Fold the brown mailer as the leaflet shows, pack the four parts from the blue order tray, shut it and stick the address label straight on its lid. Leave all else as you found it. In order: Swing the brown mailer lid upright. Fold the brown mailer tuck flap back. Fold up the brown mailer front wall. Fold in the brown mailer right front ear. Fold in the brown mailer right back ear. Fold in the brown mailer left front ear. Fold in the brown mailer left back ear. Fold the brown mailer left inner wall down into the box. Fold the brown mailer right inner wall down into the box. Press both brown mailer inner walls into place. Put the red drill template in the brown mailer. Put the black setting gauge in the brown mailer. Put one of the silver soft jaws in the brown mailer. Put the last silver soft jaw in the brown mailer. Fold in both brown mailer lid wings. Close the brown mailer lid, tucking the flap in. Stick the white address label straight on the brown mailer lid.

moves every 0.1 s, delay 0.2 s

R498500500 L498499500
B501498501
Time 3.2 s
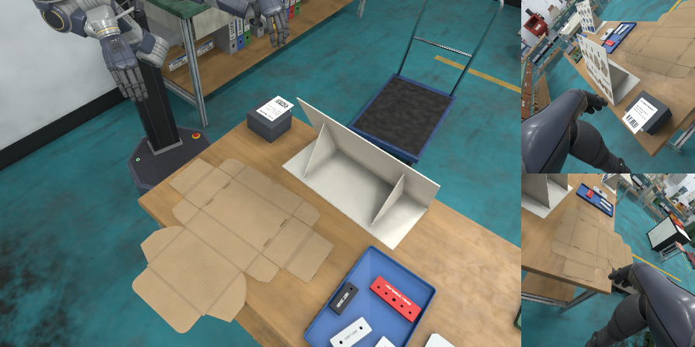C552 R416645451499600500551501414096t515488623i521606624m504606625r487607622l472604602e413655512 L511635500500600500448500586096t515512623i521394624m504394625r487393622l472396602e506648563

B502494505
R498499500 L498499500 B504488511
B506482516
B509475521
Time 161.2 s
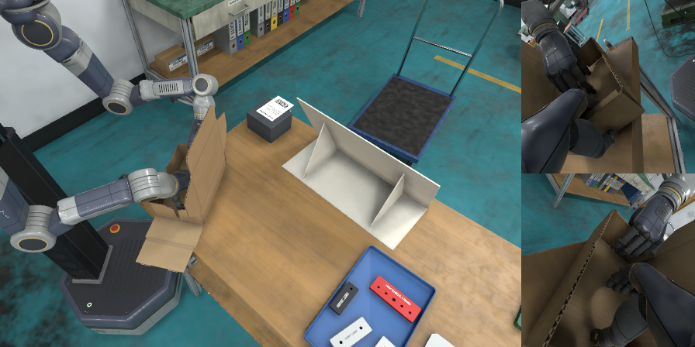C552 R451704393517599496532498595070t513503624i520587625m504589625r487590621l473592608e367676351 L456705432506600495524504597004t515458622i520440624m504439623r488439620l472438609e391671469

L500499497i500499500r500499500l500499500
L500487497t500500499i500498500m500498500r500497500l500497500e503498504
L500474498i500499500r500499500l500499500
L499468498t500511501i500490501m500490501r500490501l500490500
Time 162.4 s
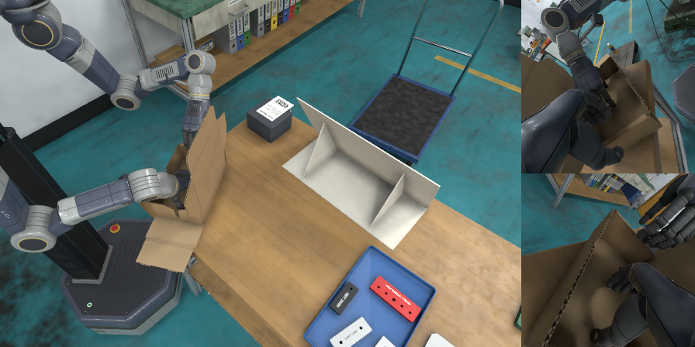C552 R451704393516599496532498595070t514503624i520587625m504589625r487590621l473592608e367676351 L456684430505600495523504597049t515485625i521421625m504421625r488420621l473418609e398668471

hold
R499487500t502510500i501496500m500495500r500495500l500495501
R499465500501500501500t502521500i500491500m500492500r500494500
R496450495504502501500t502529497i500485499m500490499
R489452487505504501500t501525496i500486499m500491499
R482469481506506501500t501509498i500495500m500497500r500500501l500501500 L497499499
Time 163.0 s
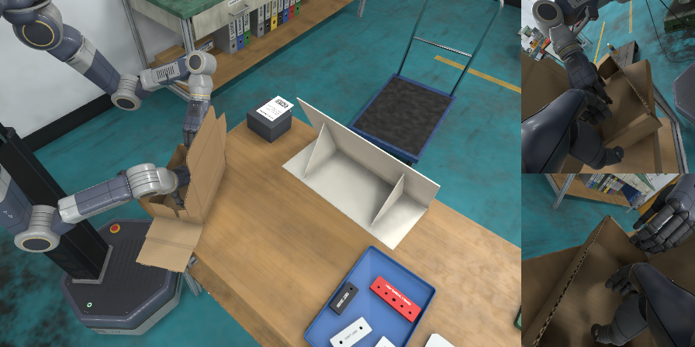C552 R451695393515599497532498595050t515517624i521581625m504583625r487586621l473587609e371676351 L457685430505600495523504597049t515485625i521421625m504421625r488420621l473418609e398668471

R476487476507507501500t499490502i500504501r500498500l500498500 L497499496500499499500t500503500i500497500m500497500r500497500l500498500
R467498470508507500500t499471503i500517501m500511501r500505500l500501500 L496499482500497497500
R461501466508507499500t499484502i500505500m500500501r500494500l500497500 L495498468499495494500t500504500i500496500m500496500r500497500l500497500
R459503464507507499500t499485500i500509500m500506500r500503500l500503500 L495498467499495493500t500504500i500497500m500497500r500497500
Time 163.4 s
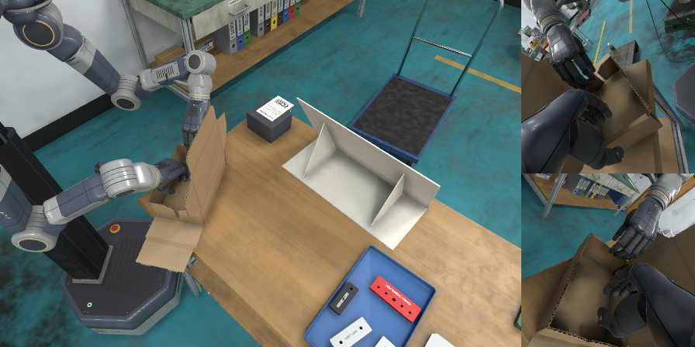C552 R442683384515599506541488591035t516527623i521575625m504579625r487584622l473586609e360676351 L456684429506600495522503597052t515487625i521420625m504420625r488419621l473417609e396668470

R459504464507508499500t500496500i500502500m500501500r500499500l500501500 L497500473499495493500i500497500m500496500r500497500l500496500
R461507468507509499500t500488500i500511500m500511500r500511500l500509498 L500511481t500504500i500496500m500496500r500496500l500496500
R463510473508509498500t500497500i500502500m500503500r500502500l500501500 L502523489500499499500m500496500r500496500l500496500
R463516476509510497500t500491500i500509500m500509500r500509500l500506498 L502530494t500504500i500496500m500496500r500496500l500499500
